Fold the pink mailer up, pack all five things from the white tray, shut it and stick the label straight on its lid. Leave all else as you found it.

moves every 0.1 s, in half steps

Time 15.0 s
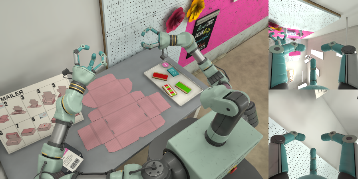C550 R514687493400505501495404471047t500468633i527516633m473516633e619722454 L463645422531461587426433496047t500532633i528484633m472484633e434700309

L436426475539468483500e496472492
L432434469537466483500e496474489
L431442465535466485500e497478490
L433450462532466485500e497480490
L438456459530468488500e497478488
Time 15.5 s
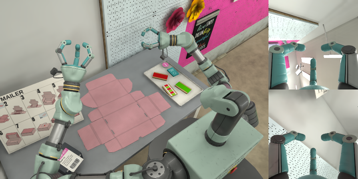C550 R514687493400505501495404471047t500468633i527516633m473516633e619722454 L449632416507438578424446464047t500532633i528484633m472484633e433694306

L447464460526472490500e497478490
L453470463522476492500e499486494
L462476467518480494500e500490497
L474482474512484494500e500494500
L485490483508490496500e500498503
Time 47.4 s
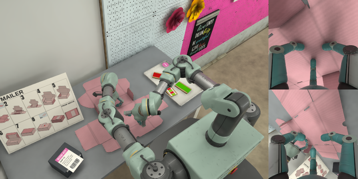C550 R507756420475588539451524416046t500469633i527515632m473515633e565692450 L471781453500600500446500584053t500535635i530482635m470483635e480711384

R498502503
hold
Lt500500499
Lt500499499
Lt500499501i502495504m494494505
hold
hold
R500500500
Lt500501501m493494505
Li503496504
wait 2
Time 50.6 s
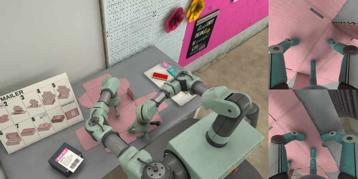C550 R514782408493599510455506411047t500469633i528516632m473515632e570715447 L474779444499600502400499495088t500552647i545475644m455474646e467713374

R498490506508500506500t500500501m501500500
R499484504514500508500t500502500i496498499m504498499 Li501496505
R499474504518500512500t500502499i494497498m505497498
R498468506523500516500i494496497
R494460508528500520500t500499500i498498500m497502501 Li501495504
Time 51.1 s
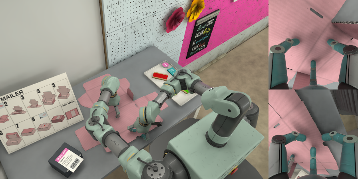C550 R514779409487597518454511412043t500471632i528517633m477513631e569712448 L474778444500600501400500495088t500553647i545475646m455474646e467712374

R493456512534500522500
R489456517537500524500i497498499
R487458520537502524500t500506500i497498499m503498500
R485466522534502522500t500503500i496497499 Li502494503
R483474525529502518500t500506500
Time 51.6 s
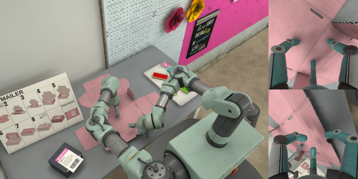C550 R512771411473587540451524416049t500473633i539522636m477513632e564706446 L474778444500600501400500495088t500553647i544475647m455474646e467712374

R478478531520500513500t500504500i492495499m504498500e492492497
R477478535514500508500t500504498i484492497m504498498e505496504 Li503493503
R479482532t500504497i479491496m505497497e508496506 Li505492503
R483488525i477491495m505497497 Li507491502
Rt500501499i479492496m502499499 Li511489502
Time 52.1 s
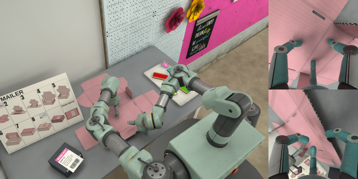C550 R510768414470584545451527417040t500479630i539518634m483510629e563704446 L474778444499600502400499495083t500553647i538479647m455474646e467712374

Rt500498501i484495498m499501501 Li513487502
Rt500498501i485496499m498501501 Li515486502
Rt500500501i484496498m499500500 Li517485502
Rt500501500i483495498m501499500 Li518484501
Rt500502499m502499499 Li520483501
Ri482494497m502499499 Li521483500
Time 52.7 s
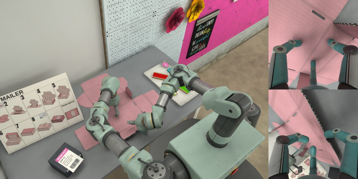C550 R510768414471584545451527417039t500479630i538517634m483510630e563704446 L474778445499600502400499495084t500553647i539478646m455474646e467712374

Rt500502499i481494497m502499499 Li522482500
Ri480493496m502499498 Li523481500
Rt500502499m503499498 L505532494505500504500i524481500
Rt500502499i481494497m503499498 Li526480499
Rm502499499
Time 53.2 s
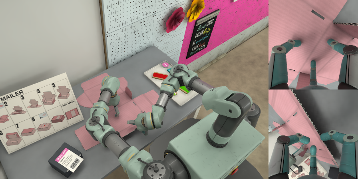C550 R510768415470584545451527417026t500482629i527511629m486508627e563704446 L473778445498600503400499495085t500553647i540477646m455474646e467712374

Rt500498501i492500503m498501502 Li527480498
Rt500496502i500504504m494503503 Li527480498
Rt500501501i497500499m499500502 Li526480498
Rt500503500i495497497m502499501
Rt500505499i493496496m504497499 Li525481498
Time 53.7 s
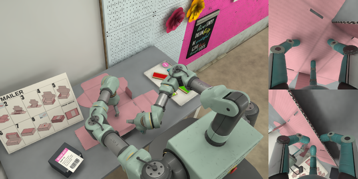C550 R509769416470583547450528418026t500482630i524514632m485509630e563704446 L473778445499600502400499495087t500553647i543475645m455474646e467712374

R498498503502498501500t500496502i495497500m496502503
R495502509502494501500i495497500
R492504517i494497500
R488496524i493497499
R487486533502498501500
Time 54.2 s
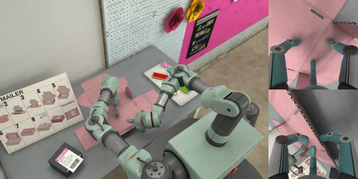C550 R508769418468583546452528417031t500478632i522513634m481511633e564705447 L473778445499600502400499495087t500553647i543475645m455474646e467712374

R486478537505498504500i493496498
R484476543506498505500i493496498
R483478548508500506500i494495498
R480482551508500506500
R480486553508500506500i495493497
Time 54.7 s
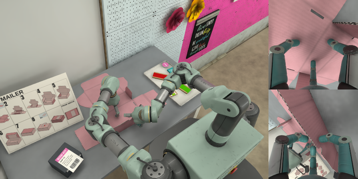C550 R504766426465580549452530417030t500477632i519514634m480511633e568703450 L473778445499600502400499495087t500553647i543474645m455474646e467712374

R479492555509500507500 Li525482498
R479500555509500507500i496494497
R479508555511500506500
R480516553509500505500
R481524549509500505500 Li524483499
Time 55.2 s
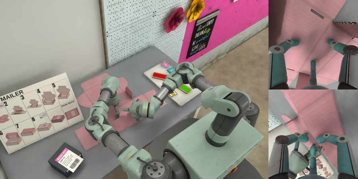C550 R500767436462576553451533419026t500477632i516508630m480511633e571705451 L473779445499600502400499495088t500553647i544474645m455474646e467712374

R482532542508500506500i501500500
R485538534508500506500i502501501
R488540531i503502503 Li523483499
R488544531i505503507 Li523484499
R488550531506502502500i506504508 L503532492
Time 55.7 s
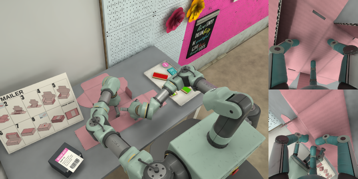C550 R498771439460574555451533420024t500477632i514507626m480511633e573709451 L474778444498600503400498495088t500553647i544474645m455474646e467713374

R489550530506502502500i508505510
R489552533i510507512
R490550535i513510514
Ri516512515 Li522485499
R492536532504504501500i519515517
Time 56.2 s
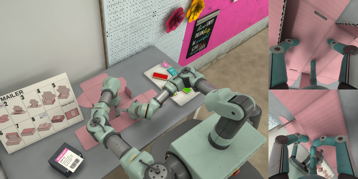C550 R498773439461575553452533419020t500477632i508503623m480511633e573710450 L474778444498600503400498495088t500553647i545473646m455474646e467713374

R494504508498500499500t500501500i521516518m501500500 L495506506498500499500i522486499
Ri523518519
R493512505i524518517 L495506506i519488499
Ri524518516 Li510494499
Ri524519515 Li503498500
